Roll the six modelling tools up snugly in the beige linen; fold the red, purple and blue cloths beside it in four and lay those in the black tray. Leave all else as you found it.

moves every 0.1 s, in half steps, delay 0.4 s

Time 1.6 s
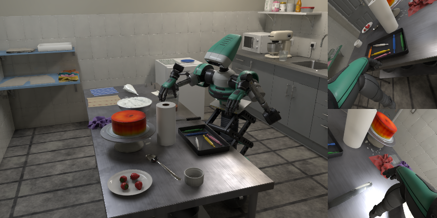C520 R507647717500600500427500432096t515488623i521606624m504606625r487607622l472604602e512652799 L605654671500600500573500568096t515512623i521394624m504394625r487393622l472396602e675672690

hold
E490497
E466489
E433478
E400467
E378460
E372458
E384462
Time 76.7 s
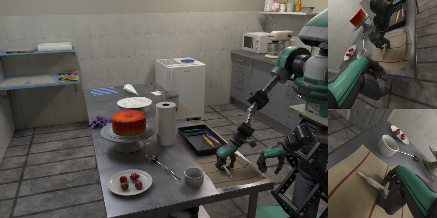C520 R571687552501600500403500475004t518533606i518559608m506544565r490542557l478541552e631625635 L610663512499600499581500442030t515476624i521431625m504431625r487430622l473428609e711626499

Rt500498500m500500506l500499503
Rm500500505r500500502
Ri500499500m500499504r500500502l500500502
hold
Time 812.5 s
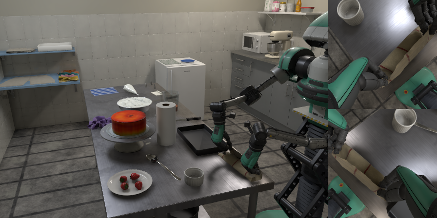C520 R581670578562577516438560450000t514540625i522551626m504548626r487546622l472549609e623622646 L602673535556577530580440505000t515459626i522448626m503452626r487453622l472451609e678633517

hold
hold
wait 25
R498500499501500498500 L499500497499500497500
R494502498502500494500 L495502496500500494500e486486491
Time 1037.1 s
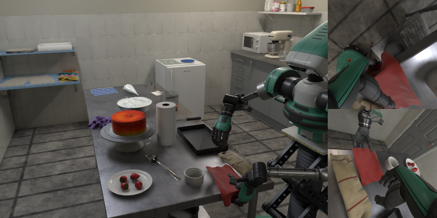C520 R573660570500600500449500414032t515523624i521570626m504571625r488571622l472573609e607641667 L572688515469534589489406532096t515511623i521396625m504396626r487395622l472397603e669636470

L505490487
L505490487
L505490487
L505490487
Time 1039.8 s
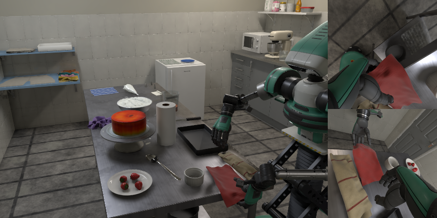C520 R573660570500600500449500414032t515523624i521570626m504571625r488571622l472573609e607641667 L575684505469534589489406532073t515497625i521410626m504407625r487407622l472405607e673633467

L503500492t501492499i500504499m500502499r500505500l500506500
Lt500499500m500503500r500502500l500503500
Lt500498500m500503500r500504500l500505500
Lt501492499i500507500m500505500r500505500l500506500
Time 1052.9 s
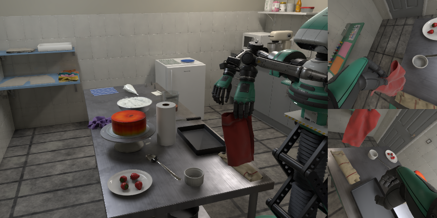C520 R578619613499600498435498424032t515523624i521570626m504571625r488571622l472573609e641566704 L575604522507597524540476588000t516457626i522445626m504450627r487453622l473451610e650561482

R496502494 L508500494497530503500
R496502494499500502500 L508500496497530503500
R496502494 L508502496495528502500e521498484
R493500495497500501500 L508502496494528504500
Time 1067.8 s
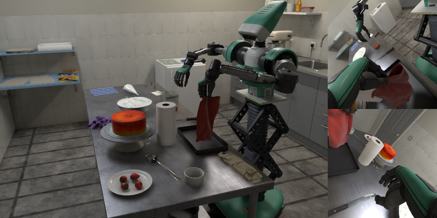C520 R531624716490599486441483421032t515523624i521570626m504571625r488571622l472573609e595579813 L559617618499600505515505401000t516457626i522445626m504450627r487453622l473451610e640583572

L501514503
L501514504
L497514508
L497514508
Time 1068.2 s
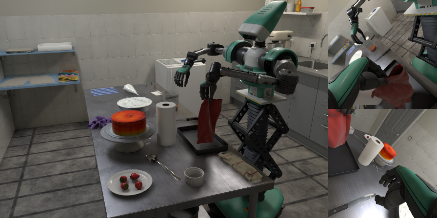C520 R531623716490599486441483421032t515523624i521570626m504571625r488571622l472573609e595579813 L561620617499600505509505401000t516457626i522445626m504450627r487453622l473451610e640584572

L497514508
L497514509
L497512509499500502500
L497510509
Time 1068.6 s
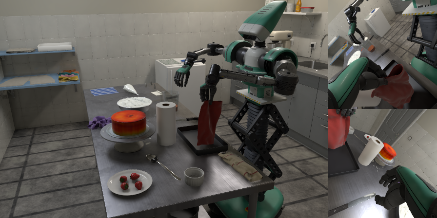C520 R531623716490599486441483421032t515523624i521570626m504571625r488571622l472573609e595579813 L561623619500600505508505400000t516457626i522445626m504450627r487453622l473451610e639585572

L496510511
L495508515500498500500
L494508517
L494508517500498500500e493496502
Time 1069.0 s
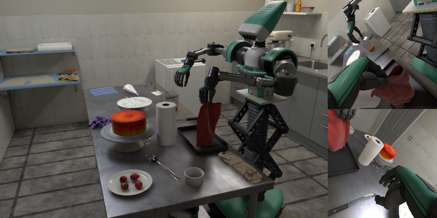C520 R531624716490599486441483421032t515523624i521570626m504571625r488571622l472573609e595579813 L560626620499600505508505400000t516457626i522445626m504450627r487453622l473451610e639586573

L493508519500498500500
L493506519500496500500
L493506519
L493506519500498500500
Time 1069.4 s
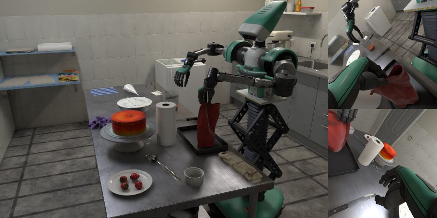C520 R531624716490599486441483421032t515523624i521570626m504571625r488571622l472573609e595579813 L559628623499600505509505400000t516457626i522445626m504450627r487453622l473451610e637586573

L493508519500498500500
L493508519500496500500
L492508518
L492506518
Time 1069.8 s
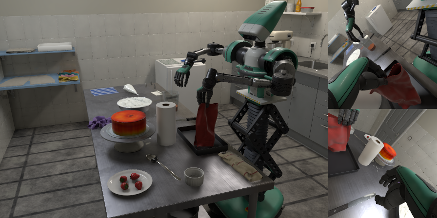C520 R531623716490599486441483421032t515523624i521570626m504571625r488571622l472573609e595579813 L558629627499600505511505401000t516457626i522445626m504450627r487453622l473451610e635587574

L492506518499498502500
L491506520501496503500
L491508520502496501500
L491506520500496500500
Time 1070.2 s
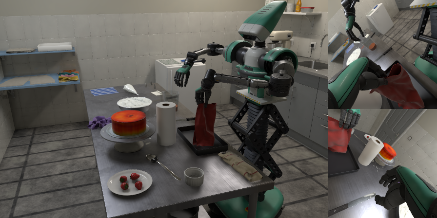C520 R531623716490599486441483421032t515523624i521570626m504571625r488571622l472573609e595579813 L556631631499600505513505401000t516457626i522445626m504450627r487453622l473451610e633588575

L493506521
L493504521500498500500
L493504521500496500500
L491504520
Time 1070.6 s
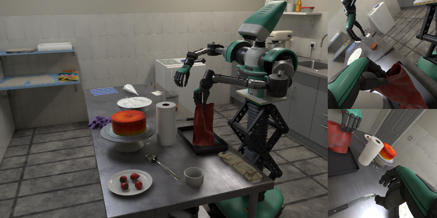C520 R531623716490599486441483421032t515523624i521570626m504571625r488571622l472573609e595579813 L554633635499600505515505401000t516457626i522445626m504450627r487453622l473451610e631589576

L491506520500498500500
L492506516500498500500
L495504515500496500500e492496504
L496502511e495494502
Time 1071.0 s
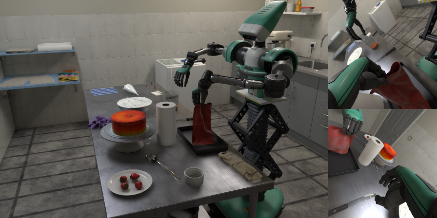C520 R531624716490599486441483421032t515523624i521570626m504571625r488571622l472573609e595579813 L552634640499600505518505402000t516457626i522445626m504450627r487453622l473451610e628589577

L497502508
hold
hold
hold
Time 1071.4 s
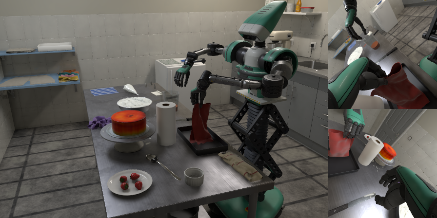C520 R531623716490599486441483421032t515523624i521570626m504571625r488571622l472573609e595579813 L551635643499600505520505402000t516457626i522445626m504450627r487453622l473451610e626589579

L500498500
hold
hold
hold
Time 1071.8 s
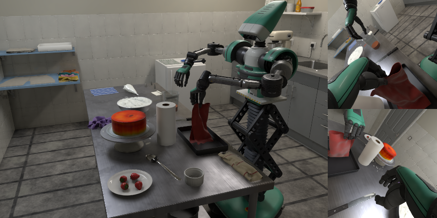C520 R531624716490599486441483421032t515523624i521570626m504571625r488571622l472573609e595579813 L551635644499600505520505402000t516457626i522445626m504450627r487453622l473451610e626589579

L499500502
L499502504
L496504507500498500500
L494504511
L491506514500498500500
L490506516500496500500
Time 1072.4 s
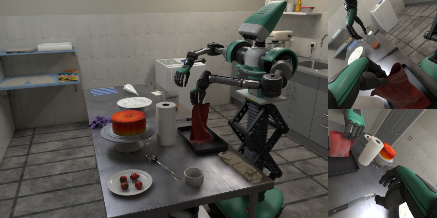C520 R531624716490599486441483421032t515523624i521570626m504571625r488571622l472573609e595579813 L550635644499600505520505402000t516457626i522445626m504450627r487453622l473451610e626589579

L492506518
L492506516501496503500
L490508516
L490508516500496500500
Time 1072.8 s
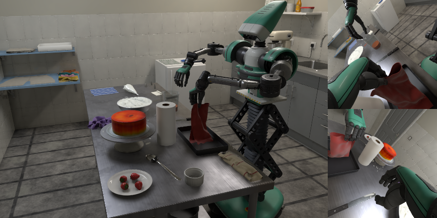C520 R531624716490599486441483421032t515523624i521570626m504571625r488571622l472573609e595579813 L549637647499600505522505402000t516457626i522445626m504450627r487453622l473451610e624590580

L490508516500496500500
L490506516500496500500
L490508518
L492508518500498500500
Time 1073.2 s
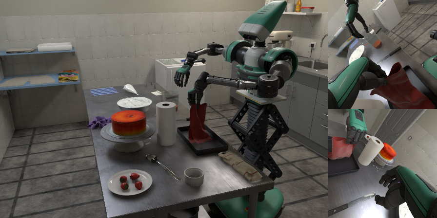C520 R531623716490599486441483421032t515523624i521570626m504571625r488571622l472573609e595579813 L547638650498600505523505403000t516457626i522445626m504450627r487453622l473451610e622591582

L493508514500496500500
L491508514
L491510514499498502500
L491512514500496500500
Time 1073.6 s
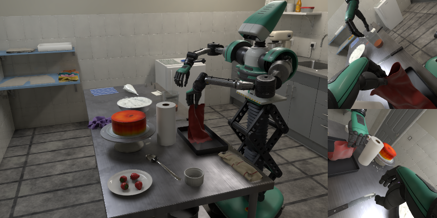C520 R531624716490599486441483421032t515523624i521570626m504571625r488571622l472573609e595579813 L545640654498600505526505404000t516457626i522445626m504450627r487453622l473451610e619592584

L493512514e492498506
L493514514500498500500
L493512514501498503500
L493510514
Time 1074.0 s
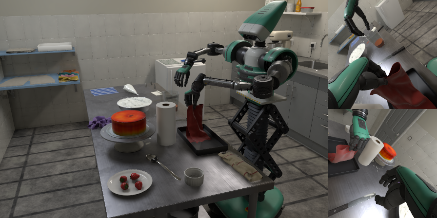C520 R531624716490599486441483421032t515523624i521570626m504571625r488571622l472573609e595579813 L543642656498600505528505404000t516457626i522445626m504450627r487453622l473451610e617593585

L494512513500496500500
L494514513
L495514513
L498514512500498500500
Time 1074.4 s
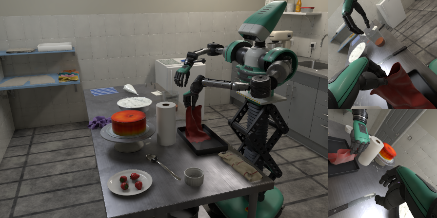C520 R531624716490599486441483421032t515523624i521570626m504571625r488571622l472573609e595579813 L541645660498600505530506405000t516457626i522445626m504450627r487453622l473451610e616593587

L496514511
L497512509
L497510508
L497510508499498502500
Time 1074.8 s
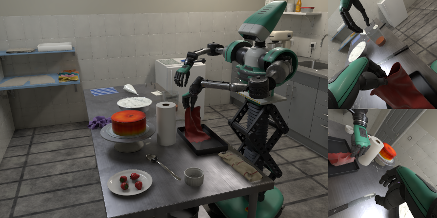C520 R531624716490599486441483421032t515523624i521570626m504571625r488571622l472573609e595579813 L540648662498600505531505405000t516457626i522445626m504450627r487453622l473451610e614594589

L498506506
L499504504
hold
hold
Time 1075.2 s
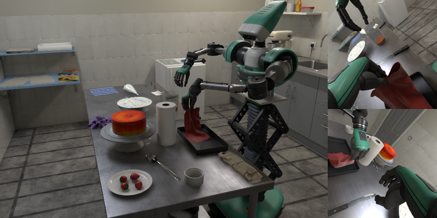C520 R531624716490599486441483421032t515523624i521570626m504571625r488571622l472573609e595579813 L539651664498600505533505406000t516457626i522445626m504450627r487453622l473451610e613595590

hold
hold
hold
L503500499
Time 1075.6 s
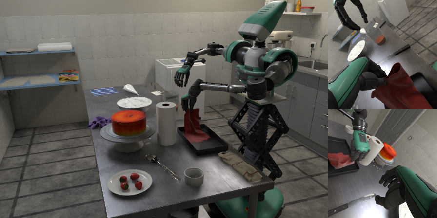C520 R531624716490599486441483421032t515523624i521570626m504571625r488571622l472573609e595579813 L539651665497600505533505406000t516457626i522445626m504450627r487453622l473451610e613596590

L503502499501500498500
L503506497
L502508494
L504510493
L504512493
L504514493
L505512491
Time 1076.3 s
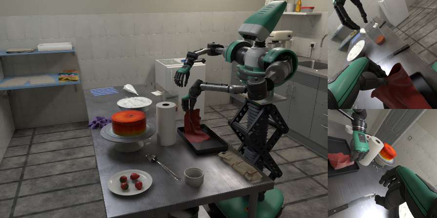C520 R531624716490599486441483421032t515523624i521570626m504571625r488571622l472573609e595579813 L540652664498600505533505406000t516457626i522445626m504450627r487453622l473451610e613596590

L506510489503500499500
L506508487
L507508486502498501500
L507504486504498501500
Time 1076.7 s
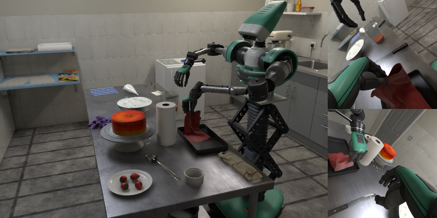C520 R531624716490599486441483421032t515523624i521570626m504571625r488571622l472573609e595579813 L541655663498600505533505406000t516457626i522445626m504450627r487453622l473451610e615597589

L508504484506498502500
L508502484506498502500
L508504484504498501500
L508502482504498501500e517498487
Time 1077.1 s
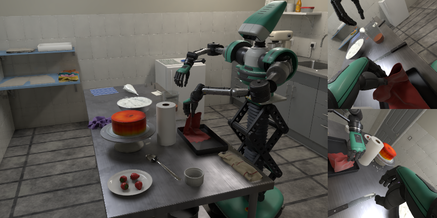C520 R531624716490599486441483421032t515523624i521570626m504571625r488571622l472573609e595579813 L542657660498600507534507406000t516457626i522445626m504450627r487453622l473451610e617599587

L508502482506498502500e517498487
L508502482506498502500
L508506484506498502500
L508506482506498502500
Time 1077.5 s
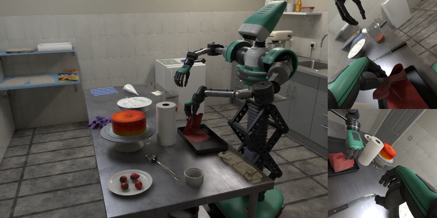C520 R531624716490599486441483421032t515523624i521570626m504571625r488571622l472573609e595579813 L543657657497599511535511407000t516457626i522445626m504450627r487453622l473451610e621600585

L508506482506498502500
L507506481504498501500
L506508483506498502500
L507508481506498502500
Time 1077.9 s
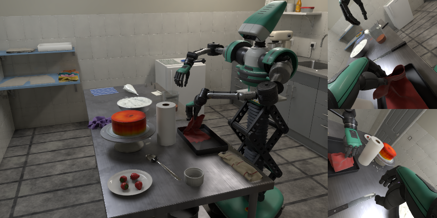C520 R531624716490599486441483421032t515523624i521570626m504571625r488571622l472573609e595579813 L545658653495599515536516408000t516457626i522445626m504450627r487453622l473451610e625600582

L507508481506498502500
L507508481506498502500
L509508480506498502500
L510510482506498502500
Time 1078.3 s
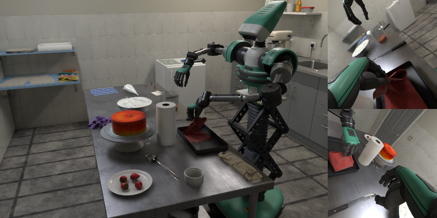C520 R531624716490599486441483421032t515523624i521570626m504571625r488571622l472573609e595579813 L546660649493598518537519409000t516457626i522445626m504450627r487453622l473451610e629602581

L508510484506498502500
L507512486506498502500
L505514485
L505516485506500502500
